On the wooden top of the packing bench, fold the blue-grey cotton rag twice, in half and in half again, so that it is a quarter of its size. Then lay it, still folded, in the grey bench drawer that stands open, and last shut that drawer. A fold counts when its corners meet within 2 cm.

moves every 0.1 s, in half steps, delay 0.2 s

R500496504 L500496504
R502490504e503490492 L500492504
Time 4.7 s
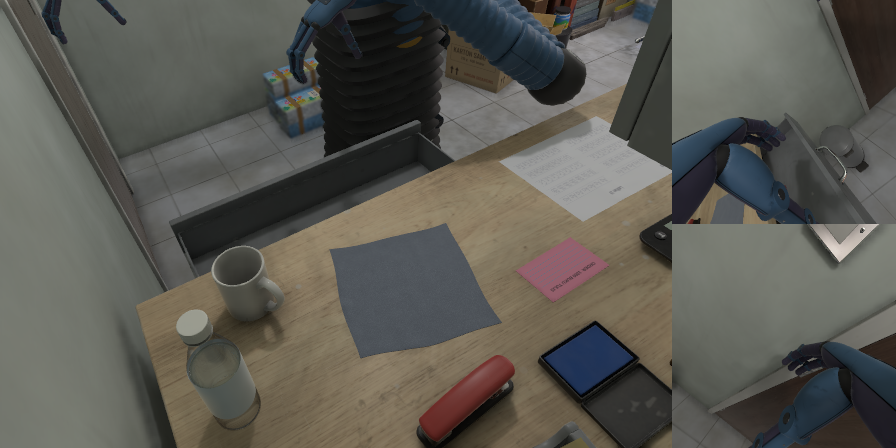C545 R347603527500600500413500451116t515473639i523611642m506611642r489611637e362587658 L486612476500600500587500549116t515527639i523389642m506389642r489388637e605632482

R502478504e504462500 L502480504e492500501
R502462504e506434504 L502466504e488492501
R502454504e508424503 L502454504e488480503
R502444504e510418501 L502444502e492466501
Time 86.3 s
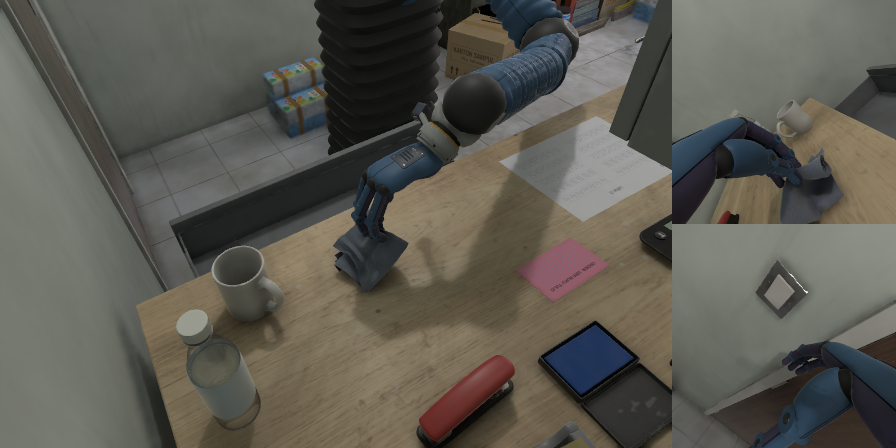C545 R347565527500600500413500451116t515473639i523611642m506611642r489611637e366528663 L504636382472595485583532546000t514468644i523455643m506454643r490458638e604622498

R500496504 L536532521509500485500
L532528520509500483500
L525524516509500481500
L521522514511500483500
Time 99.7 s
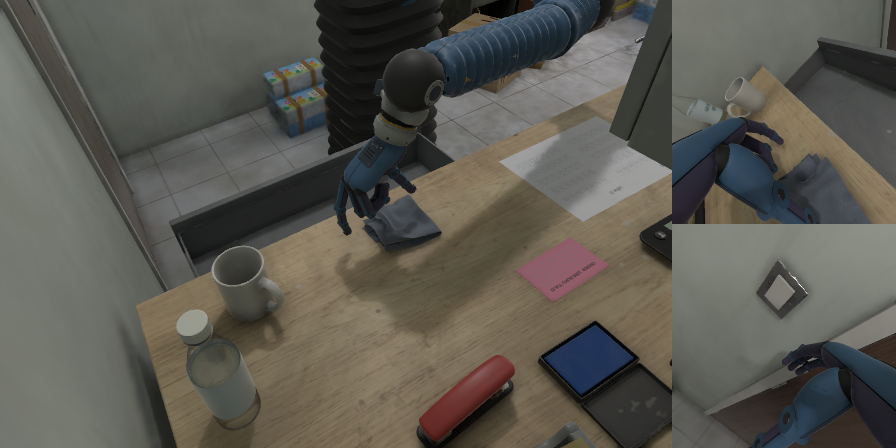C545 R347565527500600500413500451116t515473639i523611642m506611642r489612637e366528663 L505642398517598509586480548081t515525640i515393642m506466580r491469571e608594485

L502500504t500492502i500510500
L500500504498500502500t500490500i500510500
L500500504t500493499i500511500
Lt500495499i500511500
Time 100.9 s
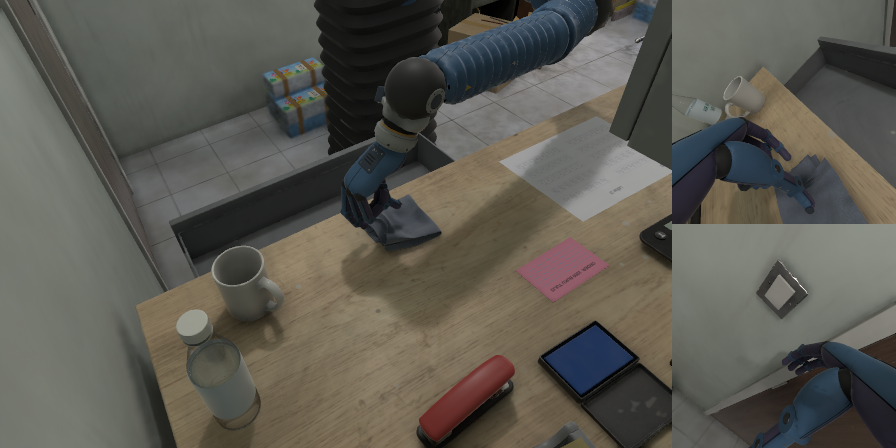C545 R347565527500600500413500451116t515473639i523611642m506611642r489612637e366528663 L505645398515599508586483548034t515497643i515430642m506466580r491469571e608597486

L502500504498500502500t499499500i499500500m500501500r500499500
L500500504t499496500i500499500
L500500504t499497500r500501501
L500500502t499496500
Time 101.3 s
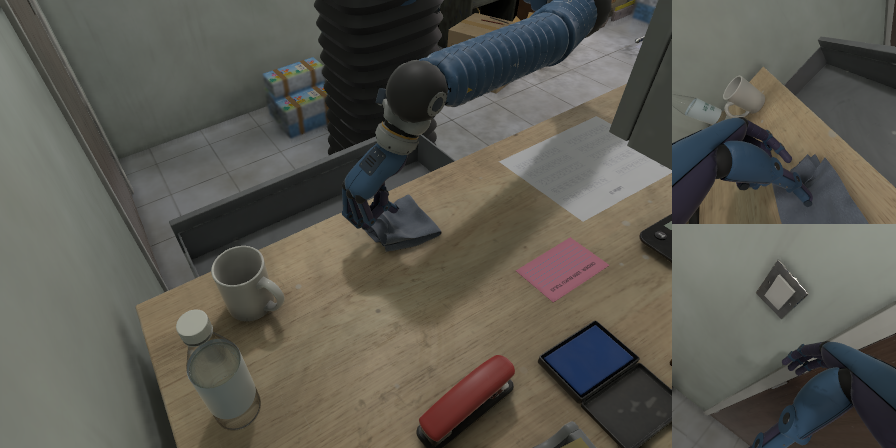C545 R347565527500600500413500451116t515473639i523611642m506611642r489611637e366528663 L505645398514599508586484548027t515491644i515433642m506465580r491468570e608598486

L502500502i500503499r500500499
L502502504i500504499m501501497r500499497
L500504504i500499500m501501500r500500501
L500506504t499497500i500501500r500500501
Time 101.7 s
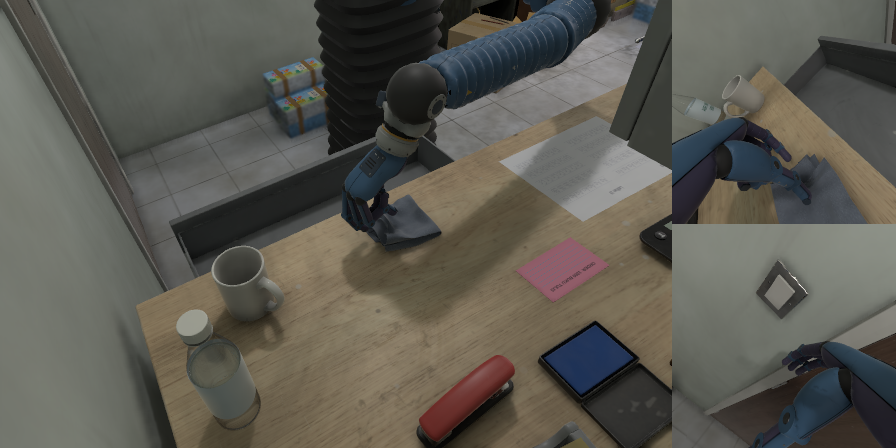C545 R347565527500600500413500451116t515473639i523611642m506611642r489611637e366528663 L505647398514599508586484548026t515489644i515432642m506465580r491469570e608598486

L500506504t499498500i500497501m500501501
L502506504
L502506502
hold
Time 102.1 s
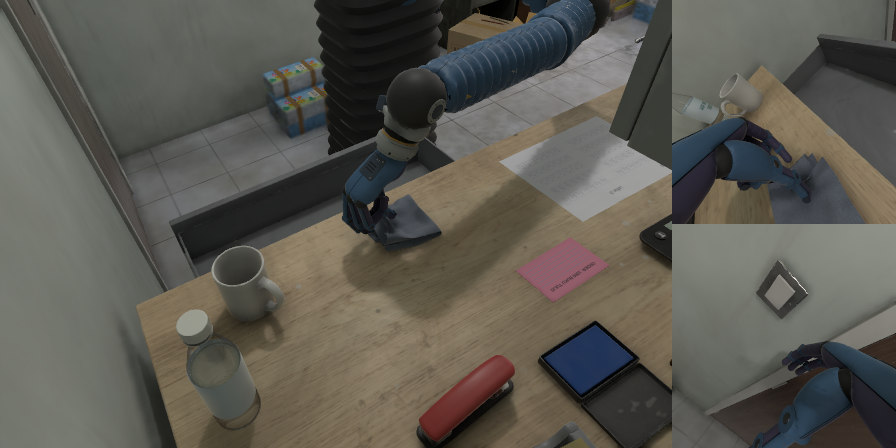C545 R347565527500600500413500451116t515473639i523611642m506611642r489612637e366528663 L505649398514599508586484548024t516488644i515433642m506464580r491468570e608599487

L500498504
hold
hold
L502496504495500508500t499498500i500502500
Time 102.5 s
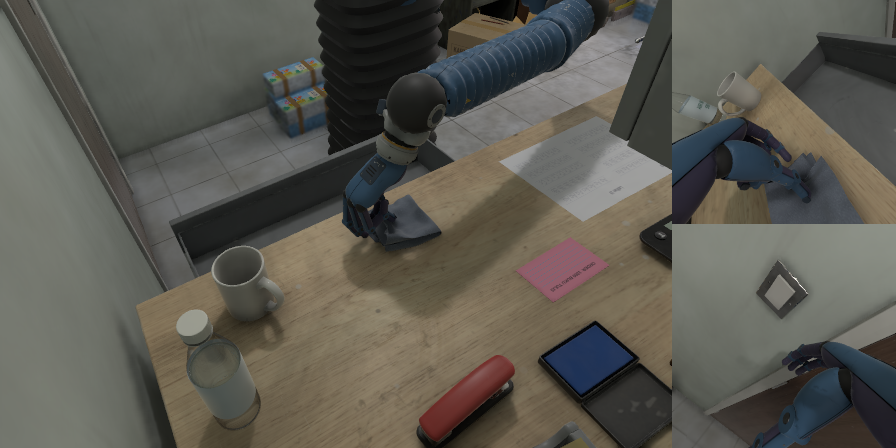C545 R347565527500600500413500451116t515473639i523611642m506611642r489611637e366528663 L505650398514599508586484548025t516488644i515431642m506464580r491468570e608600487

L504496504491500515500t499495500i500505500
L506498506493500513500t499491500i500509500
L506494504t499488500i500507500
L504496504500500498500t499490500i500505500
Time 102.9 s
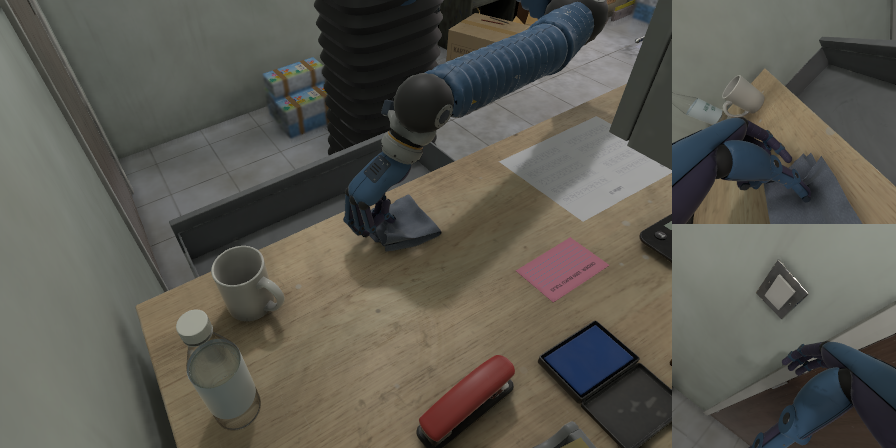C545 R347566527500600500413500451116t515473639i523611642m506611642r489612637e366528663 L505650398507600504587492549022t516486644i515434642m506464580r491468570e610603490

L502494504502500496500t499495500i500505500
L502494504504500496500i500503499
L502494504504500496500t499493500i501507498m500501499r500500499
Lt499488500i501510496m500500496r500500496
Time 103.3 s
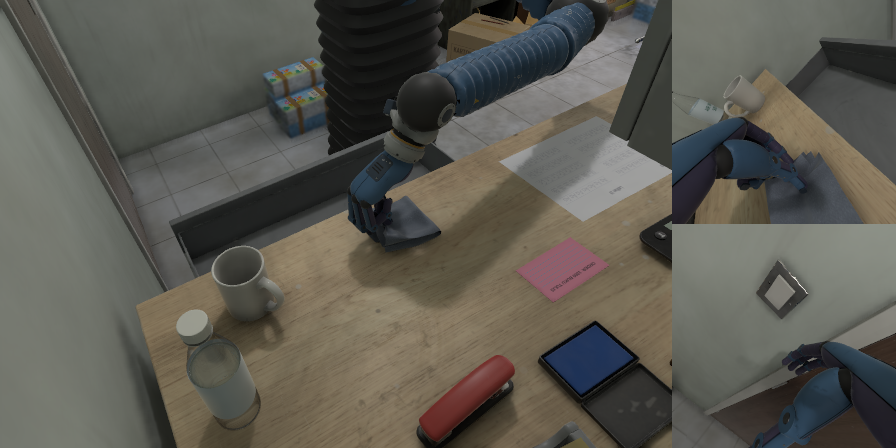C545 R347565527500600500413500451116t515473639i523611642m506611642r489612637e366528663 L505650398508600504587491549009t516477645i515442643m506464580r491468570e610604490

Lt499487500i501511496
L502496504t499490499m501500496r500500496
Lt499496499i500502500m501500496r500499496
Lt499498499i500500501
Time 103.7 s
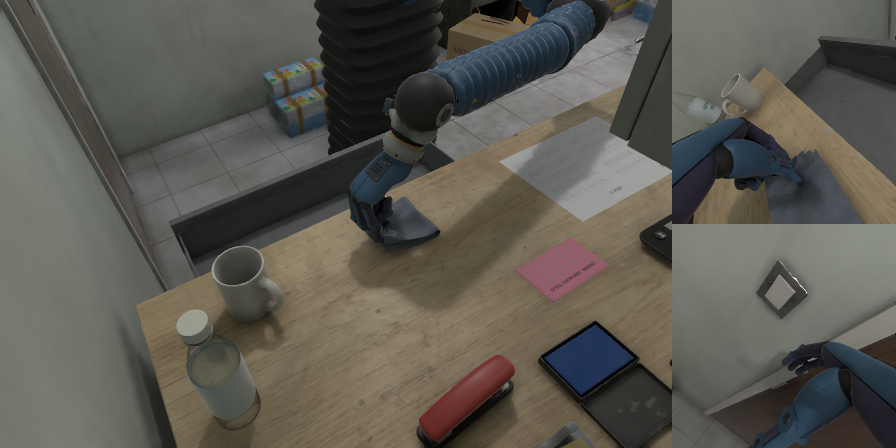C545 R347565527500600500413500451116t515473639i523611642m506611642r489612637e366528663 L506650398510599506587489548000t517468645i516451639m506464577r491468567e610603489

Lt498499500m500500496r500499497
Li499500501m500500496r500499498
Lt498500500m500501497r500499500
Li499500501m500502498r500500502
Lt499501500m500503499r500501503
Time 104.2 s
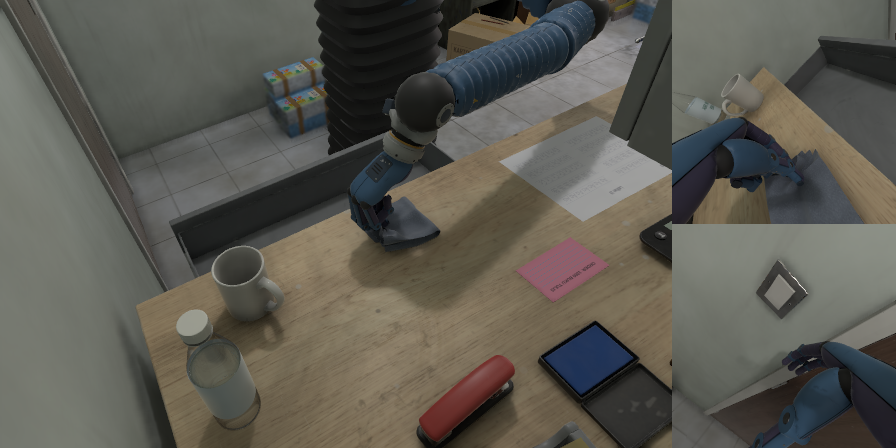C545 R347565527500600500413500451116t515473639i523611642m506611642r489612637e366528663 L506650398510599506587489548000t516467644i516450641m506463575r491467562e610603489

L500494502502500496500i500499501
L498490502505500490500t499504500i500495501m500502501r500501503
L498486502509500483500t499509500i500489501m500500502r500501505
R500496504 L500490504511500481500t498511500i499488500m500500503r500501505
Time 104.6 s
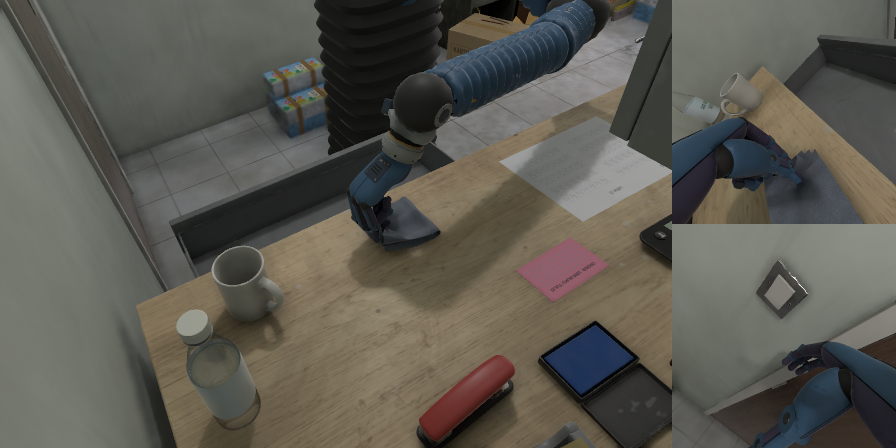C545 R347565527500600500413500451116t515473639i523611642m506611642r489612637e366528663 L506650398512599507587486548000t516470644i515449642m506464576r491467565e610602489

L504492504507500485500
L506494506503500492500i500496500m501500502
L507498508t499502500m501500502
L507498508498500502500m500500502
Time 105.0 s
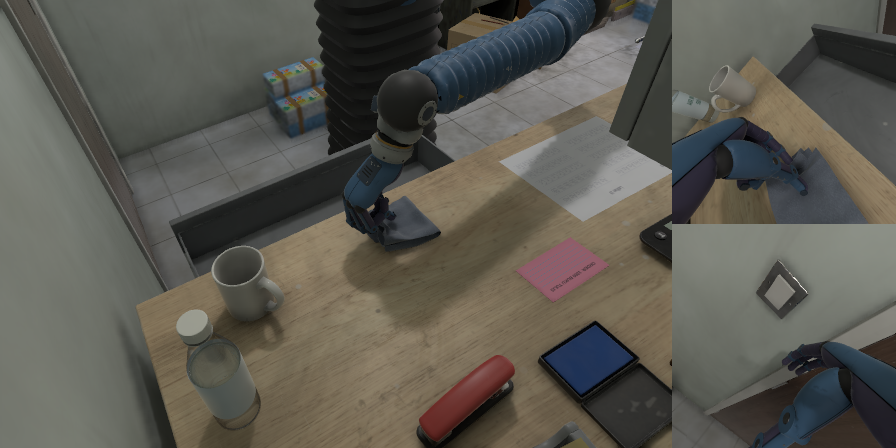C545 R347566526500600500413500451116t515473639i523611642m506611642r489611637e366528663 L506649398523596512584474547014t516480645i515437642m506465578r491469570e606594483

R502496504 L504498506498500504500m500500502
L502498506
hold
hold
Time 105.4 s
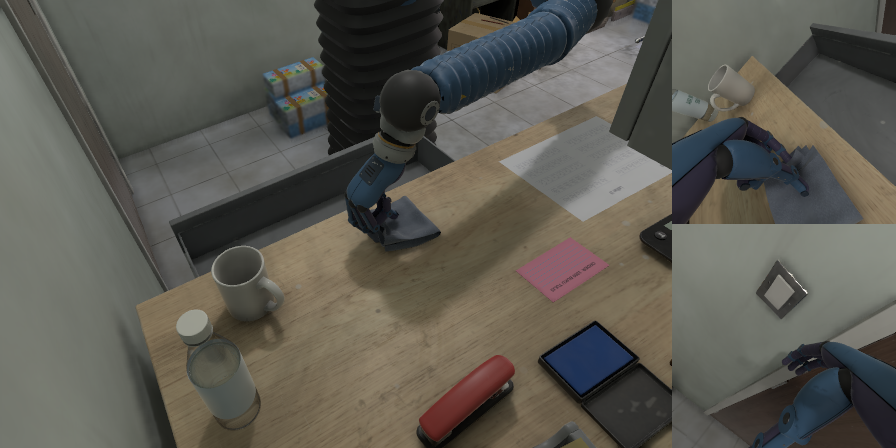C545 R347565527500600500413500451116t515473639i523611642m506611642r489612637e366528663 L507649399522597512585475547015t517481645i515436642m506466579r491469570e607594484

hold
L502498506491500515500t498498500i499503500
L504500506484500527500t498495500i499505500
R502496504 L511502507484500529500i500505500
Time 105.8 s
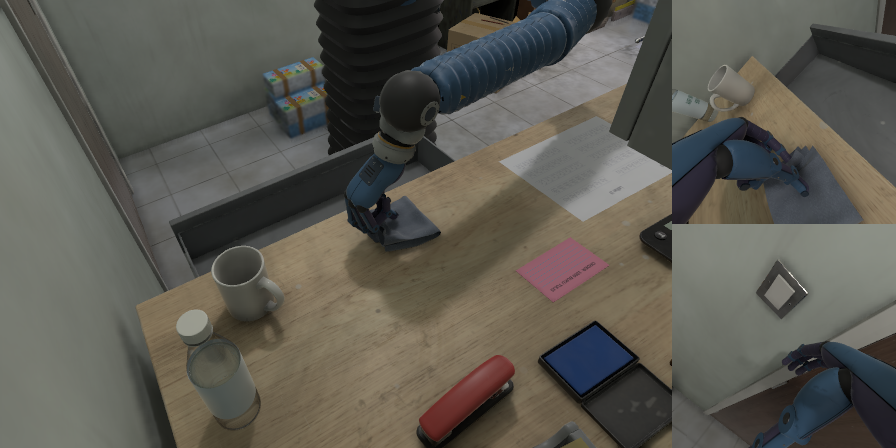C545 R347565527500600500413500451116t515473639i523611642m506611642r489612637e366528663 L507649399521597512585476547015t516481645i515436642m506466579r491469570e607595484

L508498505486500525500t498496500i500506500
L506498506489500519500t498496500i500506500
R498498504 L504496506493500513500i500506500
L504494506495500508500t498497499i500506499
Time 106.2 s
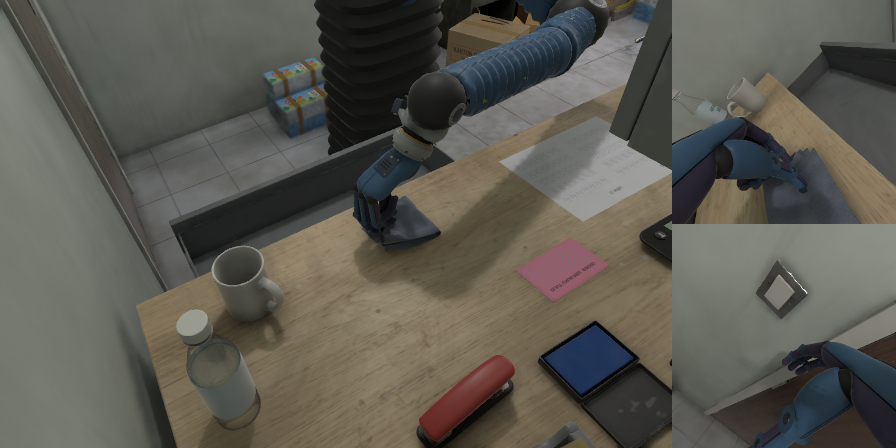C545 R347565527500600500413500451116t515473639i523611642m506611642r489611637e366528663 L507651399501600501587498549008t516476645i515442643m506465579r491469570e613608494

R500496504 Lt498497499i500506499
L504494504498500502500t499496500i500506500
L504494504t499495499m500501501
Li500505500
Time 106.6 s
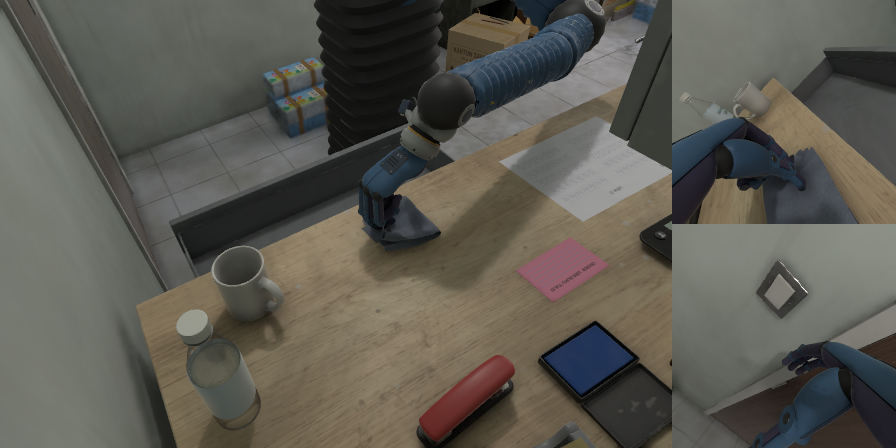C545 R347565527500600500413500451116t515473639i523611642m506611642r489612637e366528663 L508650400496600498587504549002t516473644i515449642m506465579r491469570e615613498

Lt499496500i500506500
Lt498495500i500506500
Li501506499
Lt499496499
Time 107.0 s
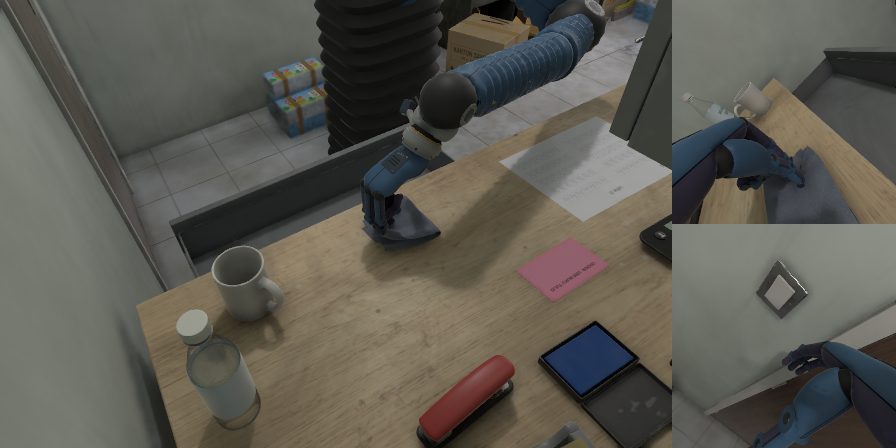C545 R347565527500600500413500451116t515473639i523611642m506611642r489612637e366528663 L508650400496600497587505549000t516471644i515454643m506465580r491469570e615613499

Lt499499500i501505498
Lt499493500i501510496m500501499r500500499
L502492504t499488500i502514494m500500496r500500496
L504478504502500498500t500486499i503515493
L504466506504500496500m501500496r500500496e499474484
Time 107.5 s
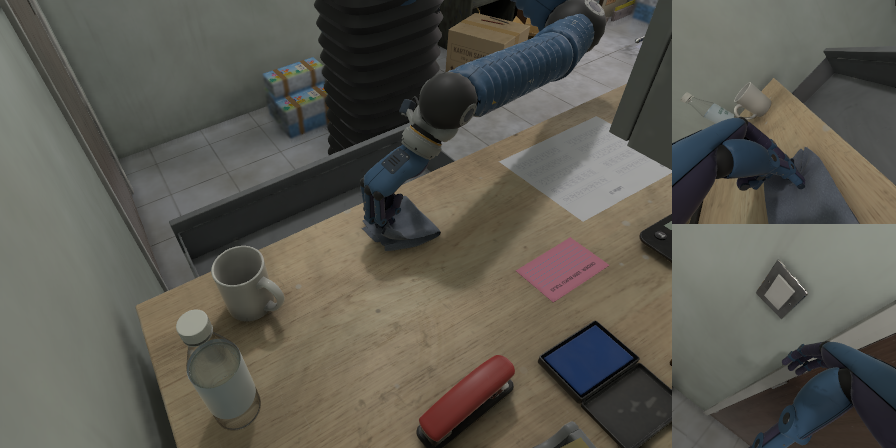C545 R347565527500600500413500451116t515473639i523611642m506611642r489612637e366528663 L508650400496600498587505549000t516471644i515456643m506465579r491469570e615613499

L504462506504500494500m501500496r500499496e501468482
L507462508504500494500t499486499m500500496
L511460509504500494500m500500496r500499497
L513460509504500494500m500500496r500499497
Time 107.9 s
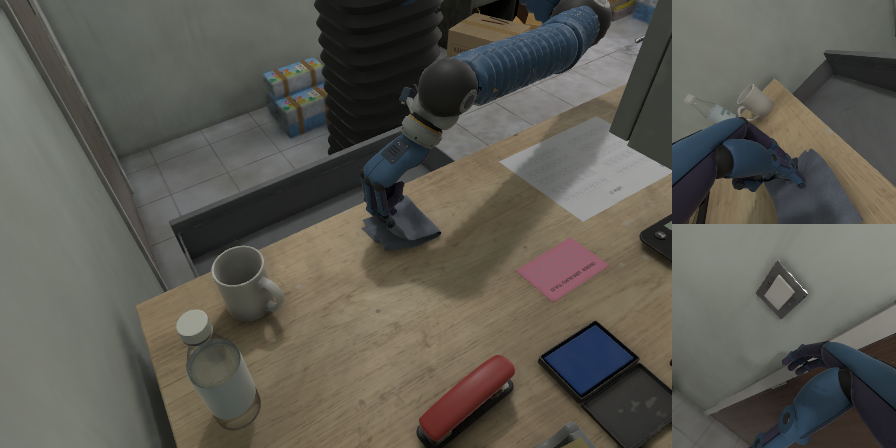C545 R347565527500600500413500451116t515473639i523611642m506611642r489612637e366528663 L509645400499600500587501549000t517471644i517457643m507465576r491468564e616609497

L513464509504500494500m501500496r500499497
L511472509502500494500r500499497
L507482508m500500496r500499498
Lr500498498
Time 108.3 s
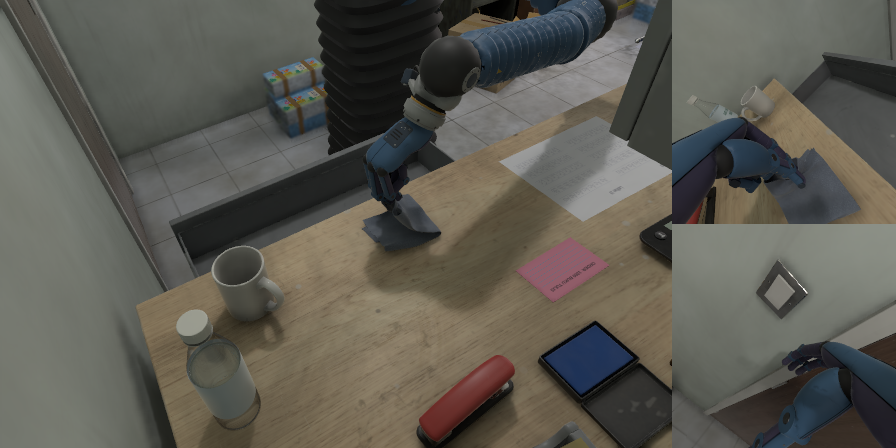C545 R347565527500600500413500451116t515473639i523611642m506611642r489612637e366528663 L512638402504600502587496549000t517471644i517457643m507464574r491467560e617605495

hold
Lm501500496
L508492505
L523484516500500502500
L540478527498500506500m500500496
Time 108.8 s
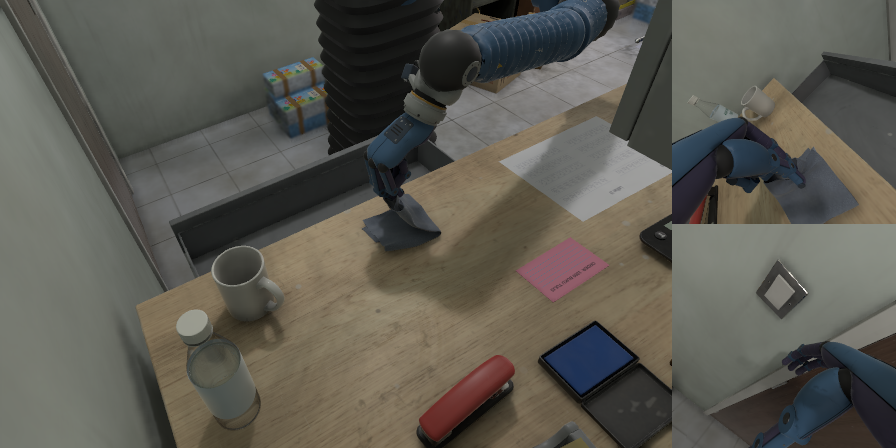C545 R347565527500600500413500451116t515473639i523611642m506611642r489611637e366528663 L512637402505600502587495549000t517471644i517457643m506464571r491464558e617604495

L551478532496500506500
R502496504 L555482534496500506500
L557492534496500504500m500499497
L557506534498500504500e528534550
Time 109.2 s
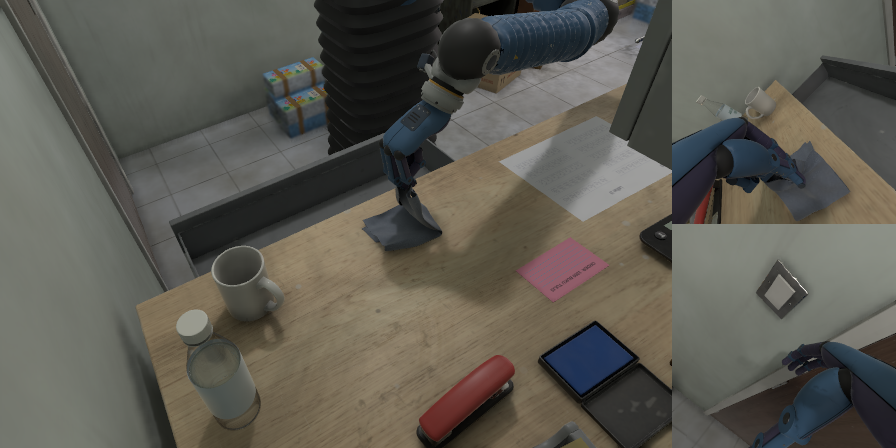C545 R347565527500600500413500451116t515473639i523611642m506611642r489612637e366528663 L519634406501600501587498549000t517471644i517457643m506464569r491464558e622610501

L557518534498500504500m500499497e528534554
R500496504 L554524530498500504500e524536554
L546526525498500504500e518534547
L536528521498500504500e513530541
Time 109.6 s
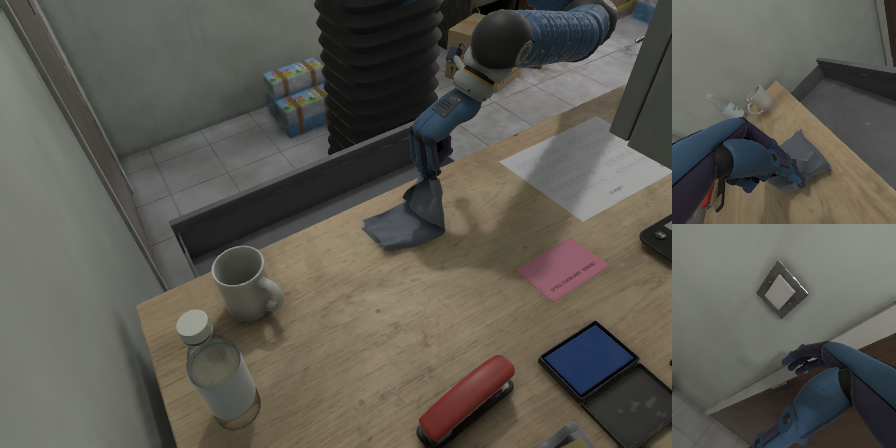C545 R347565527500600500413500451116t515473639i523611642m506611642r489612637e366528663 L531635413498600498587503549000t517471644i517457643m506463568r491464558e628618513

L529530516496500504500e509528537
L527532512496502504500e505526534
L525530510498500504500e502522530
L519524511498500504500e502518524
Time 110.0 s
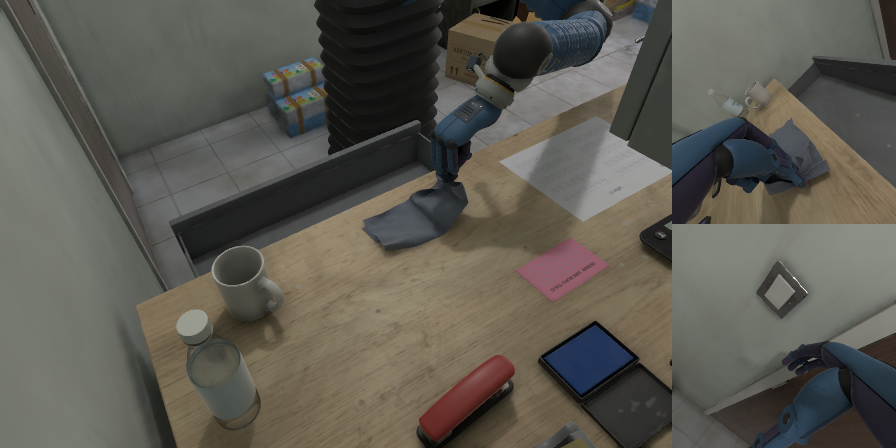C545 R347565527500600500413500451116t515473639i523611642m506611642r489611637e366528663 L539642417494600496587507549000t517471644i517457643m506463567r491464558e632625523

L509510507
hold
hold
hold
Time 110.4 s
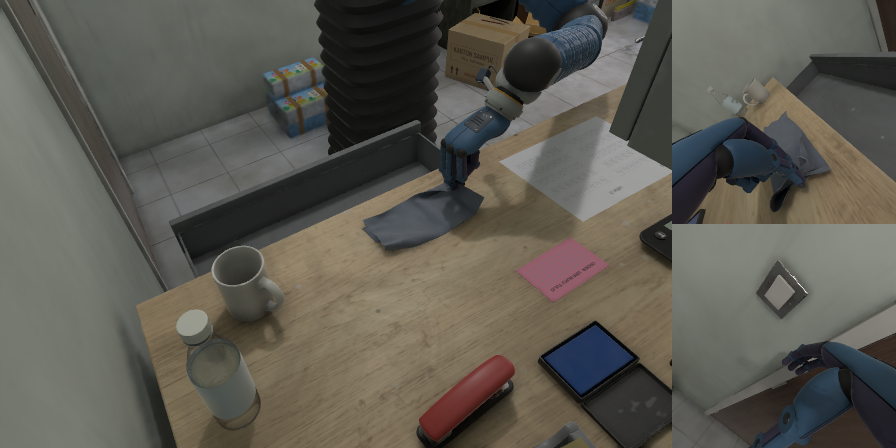C545 R347565527500600500413500451116t515473639i523611642m506611642r489611637e366528663 L543648418491600495587510548000t517471644i517457643m506463567r491464558e632629529

L502496502
hold
L502498504t498489500i500511494m501500500r500500501
L504500506t498498500i499497497m501503504r500502506
L506500506t498507500i499484499m500504507r500502506
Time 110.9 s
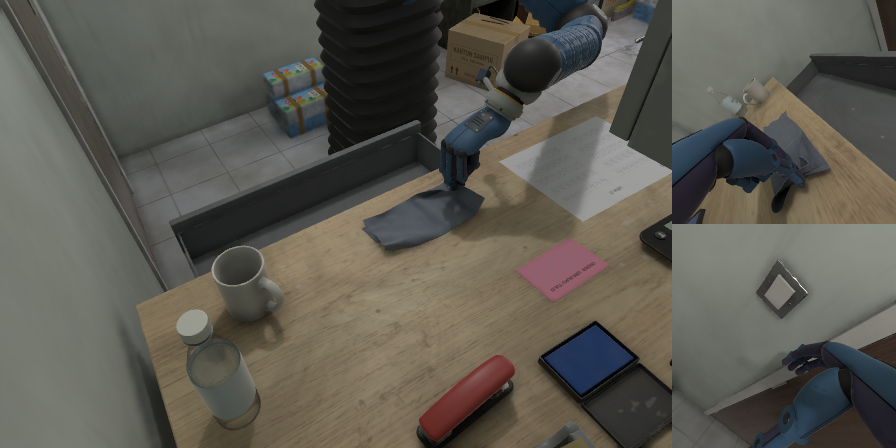C545 R347565527500600500413500451116t515473639i523611642m506611642r489612637e366528663 L543648418492600495587510548000t517471644i517457643m506463567r491464558e632629529

L506500506t498511500i499481499m500501506r500504509
L504496504t498511500i500483501m500500505r500502508
L502492504t498505500i500493500m500500504
L500484502502500498500
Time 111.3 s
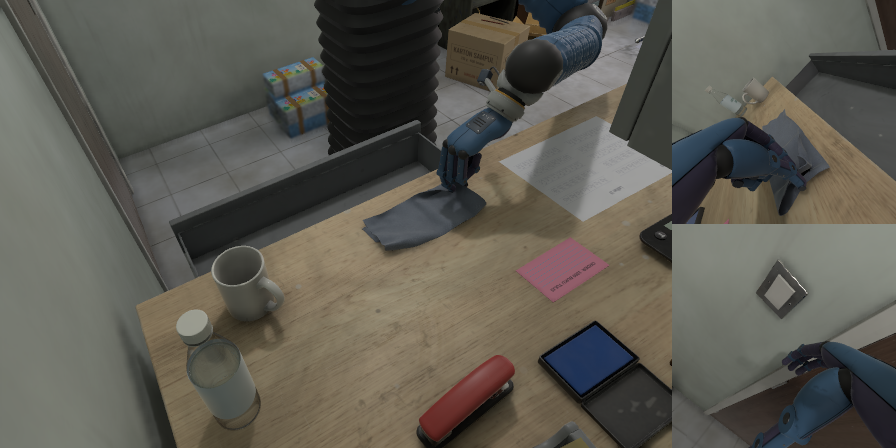C545 R347565527500600500413500451116t515473639i523611642m506611642r489612637e366528663 L544649419492600495587510548007t516476644i515443642m506466572r491467565e633629530

L498476500503500492500
L496470496505500490500m501500503
L491470493507500489500
L492476495505500492500
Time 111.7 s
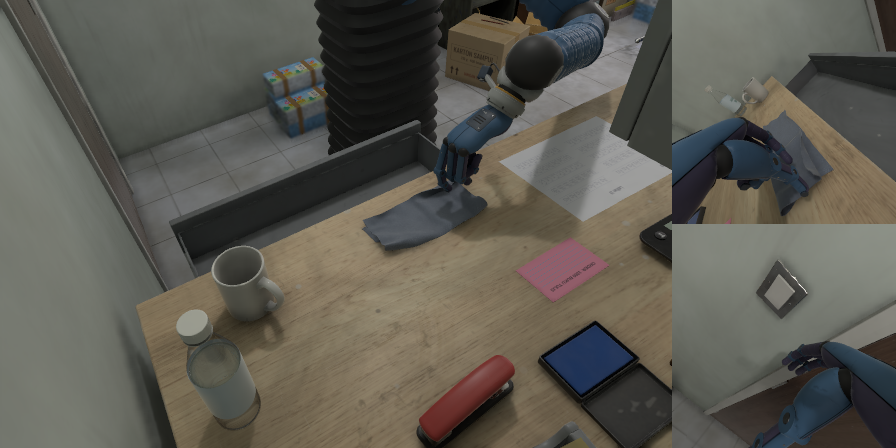C545 R347565527500600500413500451116t515473639i523611642m506611642r489612637e366528663 L544646419494600496587507548015t516481645i515436642m506466574r491468570e633627528

hold
Lm500500503
hold
L500494502
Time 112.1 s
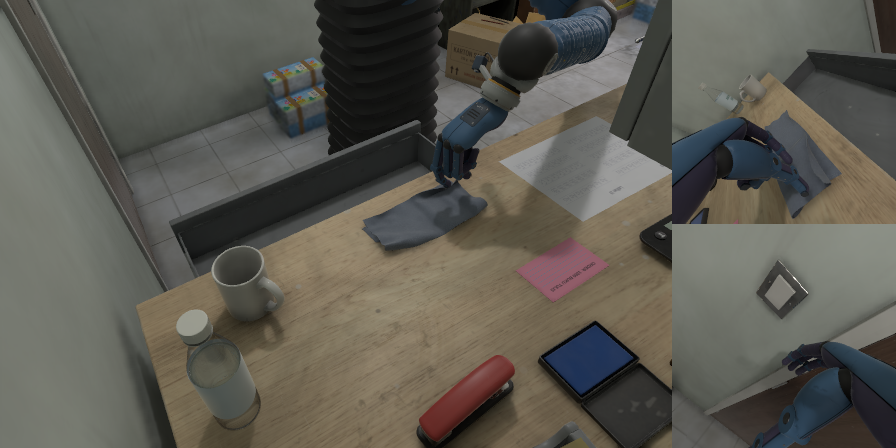C545 R347566527500600500413500451116t515473639i523611642m506611642r489612637e366528663 L543643417500600500588500548015t517481645i515436642m506467574r491468571e633622522

L500494502
Lm501500503
L500494502
Lt499500499m500500504
hold
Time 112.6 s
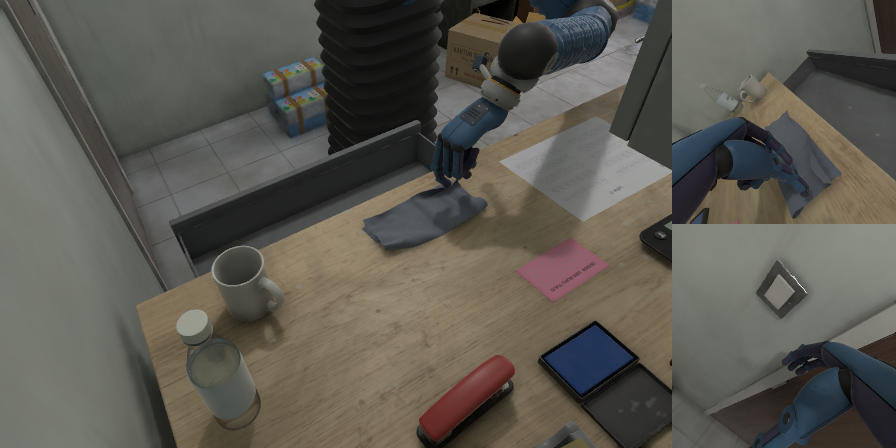C545 R347565527500600500413500451116t515473639i523611642m506611642r489612637e366528663 L543642417500600500588500548015t517481645i515436642m506467575r491468571e633622522

hold
Lm500499504
L500500502500500498500
L496516500502500496500
L492528503504500496500m500500503
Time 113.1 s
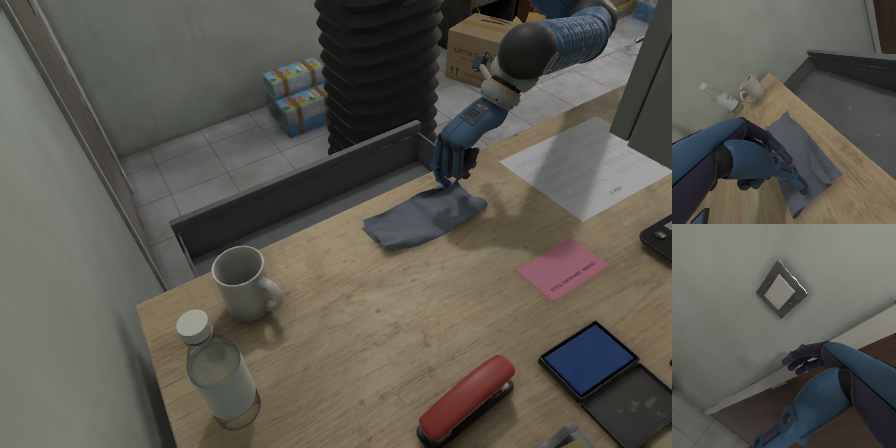C545 R347565527500600500413500451116t515473639i523611642m506611642r489612637e366528663 L543642417500600500588500548013t517479644i515436642m506466578r491468571e633622522

L490528507502500496500
L491520511
L489508519500500498500
L488500527
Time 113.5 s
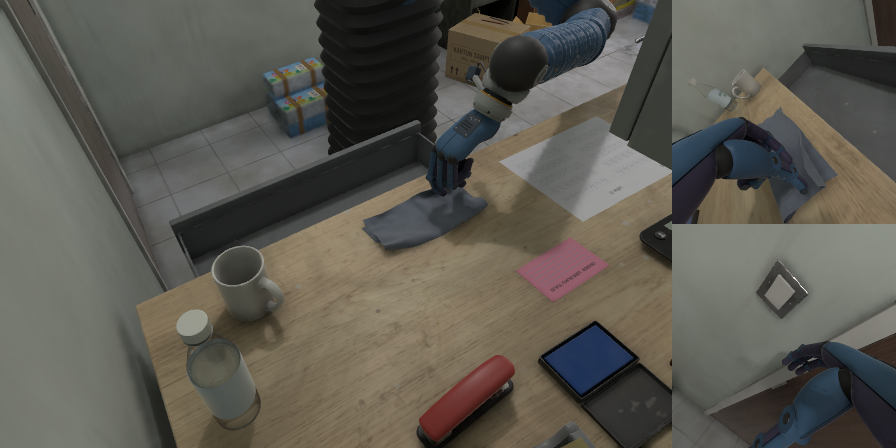C545 R347566527500600500413500451116t515473639i523611642m506611642r489612637e366528663 L541648418503600501587497548013t517478644i515436642m506466580r491468571e632622521

L486496529
L488498527m500500501
L490502521
L493506517t498503500m501500500
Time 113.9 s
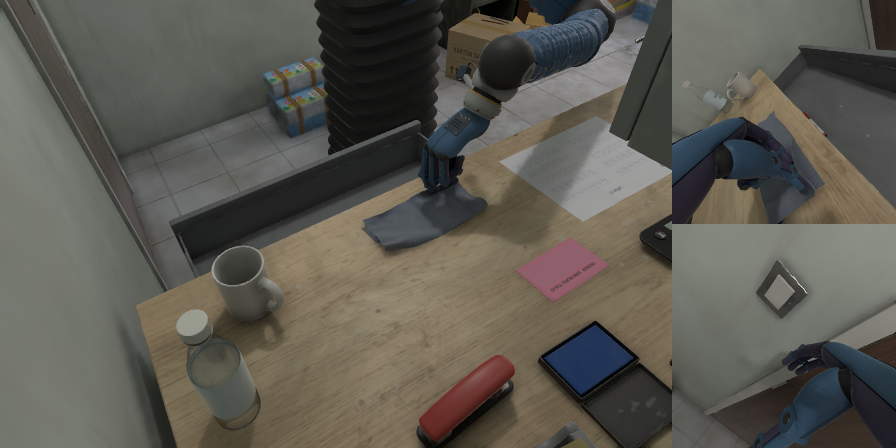C545 R347565527500600500413500451116t515473639i523611642m506611642r489611637e366528663 L538649422504600502587496548013t517478644i515436642m506466580r491468571e633623523

L497506510
L498506506
hold
hold
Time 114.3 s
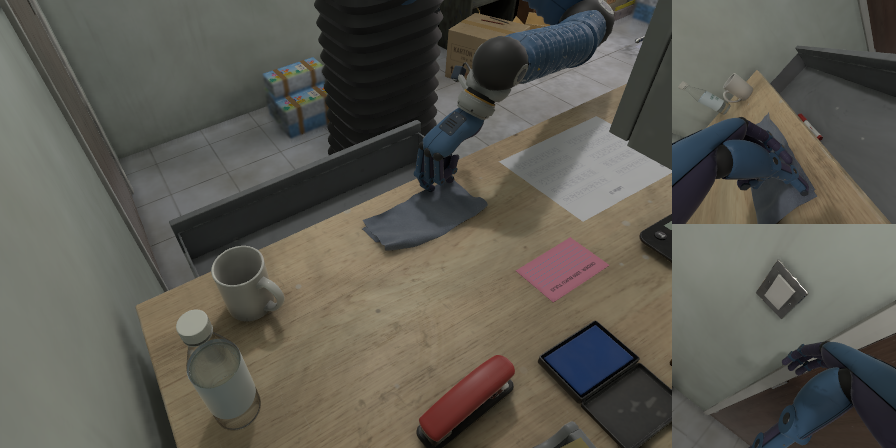C545 R347565527500600500413500451116t515473639i523611642m506611642r489612637e366528663 L537651425504600502587496548014t517480645i515436642m506466580r491468571e633624524

hold
hold
Lt497501500
L502498502
hold
Lt496502499
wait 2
L500478504
L498460502t495503500
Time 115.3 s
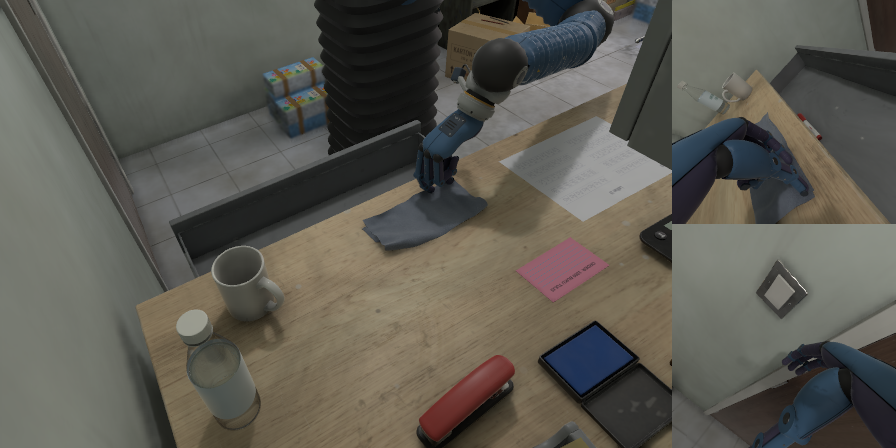C545 R347565527500600500413500451116t515473639i523611642m506611642r489611637e366528663 L537652425504600502587496548014t516480644i515436642m506466580r491468571e633624524

L490456497t497502500
L481460485t498501500
L463472467t499500500e478470447
L446482450
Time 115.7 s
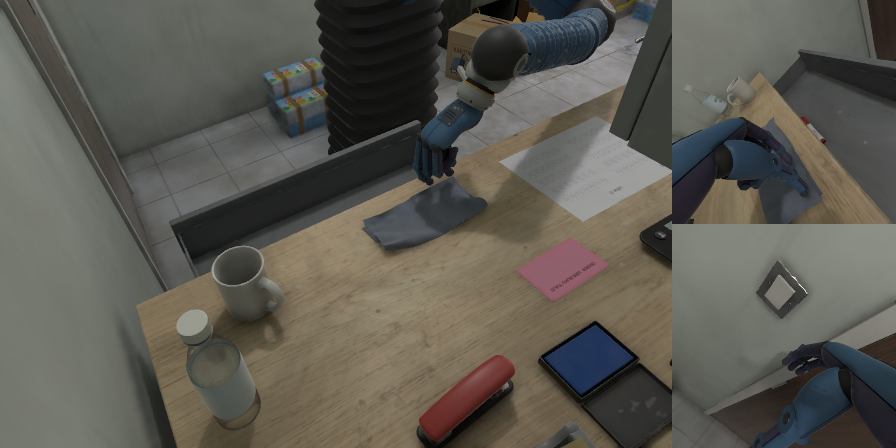C545 R347565527500600500413500451116t515473639i523611642m506611642r489612637e366528663 L535645424504600502587496548015t516481645i515436642m506467580r491468571e633623522

L435490441
L431490439
R500496504 L431488439t498501499m500499501
L433488439
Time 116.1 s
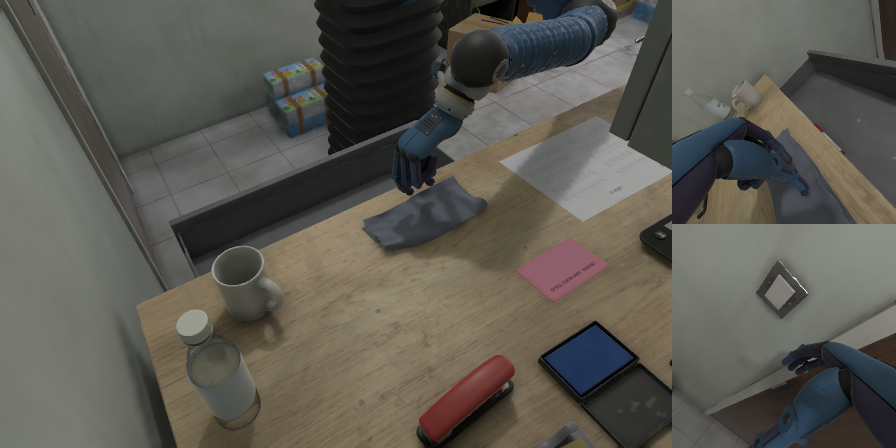C545 R347566527500600500413500451116t515473639i523611642m506611642r489611637e366528663 L524643413504600502587495548014t517480645i515436642m506467580r491468571e626616510

L440492444
L448498454t499502499
R502496504 L461506467e465474463
L474510480
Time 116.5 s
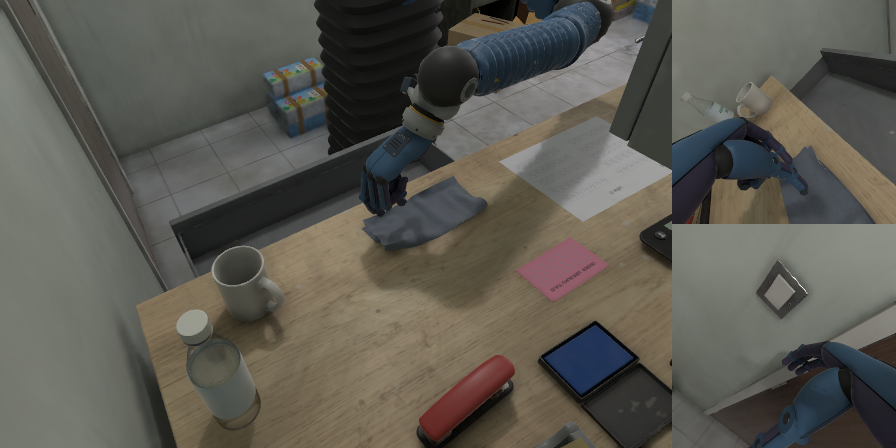C545 R347565527500600500413500451116t515473639i523611642m506611642r489612637e366528663 L510642400504600502587495548013t517479644i515436642m506466580r491468571e615607495

L489508491
hold
hold
hold
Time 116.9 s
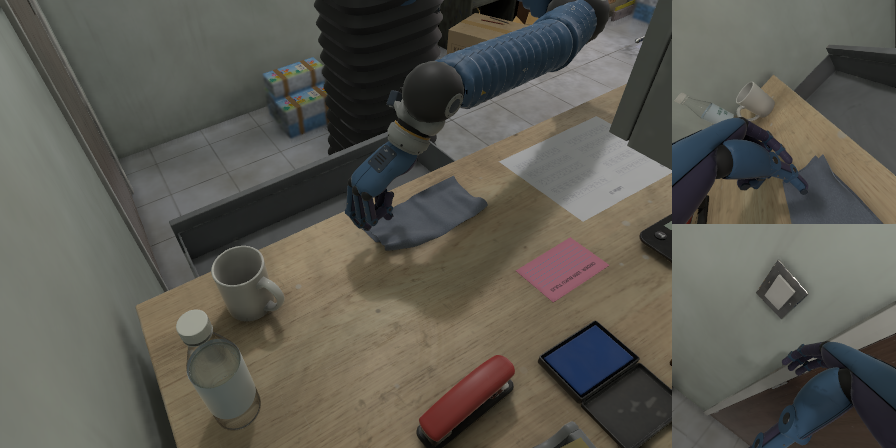C545 R347565527500600500413500451116t515473639i523611642m506611642r489612637e366528663 L505644395504600502587495548013t517479644i515436642m506466580r491468571e610603490

L495510510502500496500m500499502
L491526515504500494500
L493528513504500494500
L497520508m500500501
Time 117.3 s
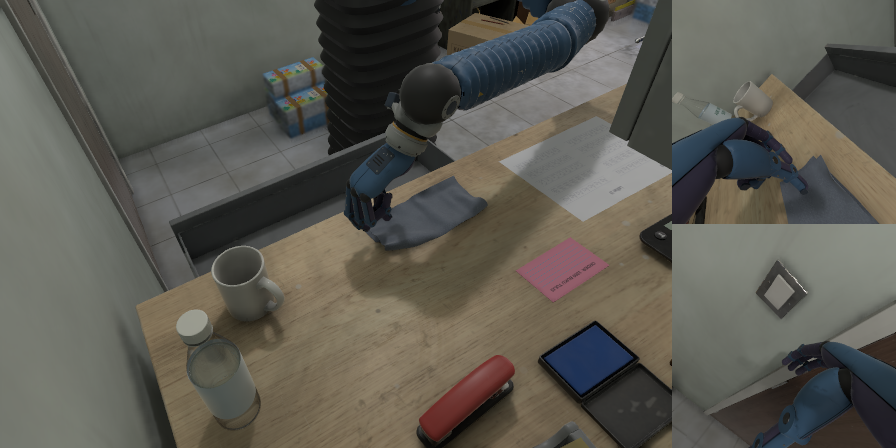C545 R347565527500600500413500451116t515473639i523611642m506611642r489612637e366528663 L504646396506600503587494548013t517478644i515436642m506466581r491468571e610603490

L498514506t499503498
L500510506500500500500
L500504504
Lt498505499
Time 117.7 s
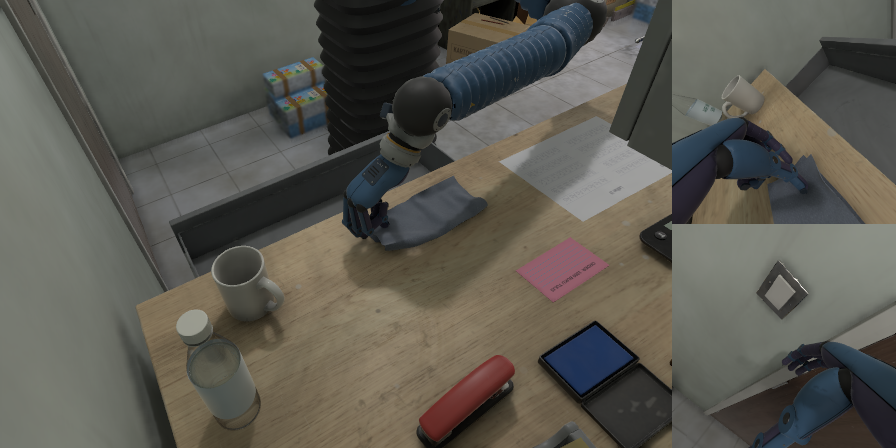C545 R347565527500600500413500451116t515473639i523611642m506611642r489612637e366528663 L504652397508600504587491548012t517477644i515436642m506465581r491468571e609603489

Lt498506499
L502498504t497507499i500500501
Lt497507499m500501500
Lt498497499i500502500
Lt499495500i500505500
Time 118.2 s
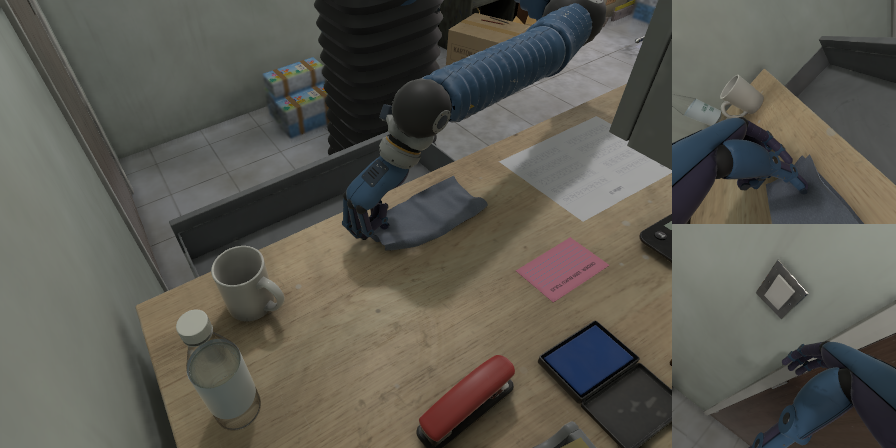C545 R347565527500600500413500451116t515473639i523611642m506611642r489612637e366528663 L504652397508600504587491548013t516478644i515436642m506465581r491468571e609604489

Lt499495500
Lt499495500i500504500m501500500
Li500505500
hold
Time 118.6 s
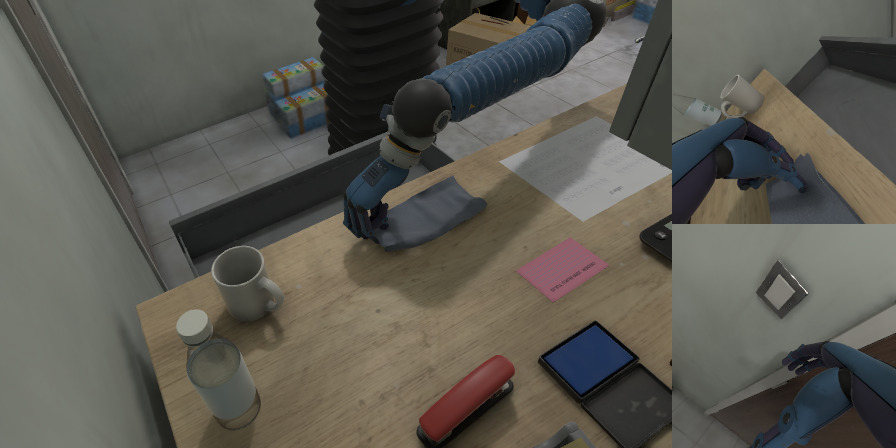C545 R347565527500600500413500451116t515473639i523611642m506611642r489612637e366528663 L504652397508600504587491548008t516476644i515440642m506466580r491468571e609604489

Lt499496499i500505500
Lt499496499i500505500
Lt499495500i500505500
Lt499495500i500505500
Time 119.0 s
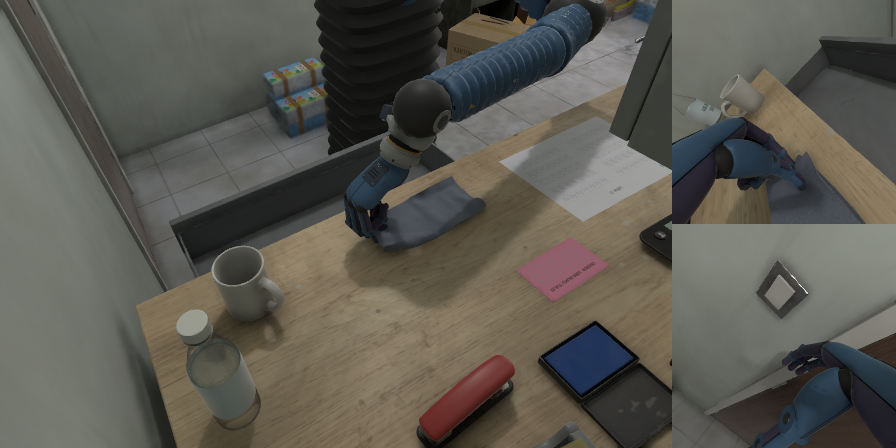C545 R347565527500600500413500451116t515473639i523611642m506611642r489612637e366528663 L504652397508600504587491548003t516473644i515444642m507466580r491468571e609604489

Li500505500
Li499505500
Li500505500
Lt498496499i500506499
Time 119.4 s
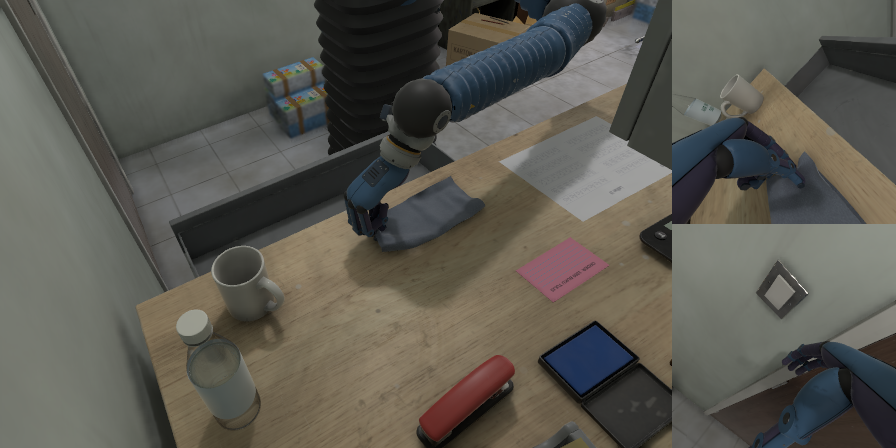C545 R347565527500600500413500451116t515473639i523611642m506611642r489612637e366528663 L504652397508600504587491548000t517470644i515450642m507465580r491468571e609604489

Li501507499
L502498504
Lt499496500i501506498m500501500
Lt499490500i502511495m500501497r500500497
Lt500485499i503515493m500500496r500500496
Lt499485499m500500496
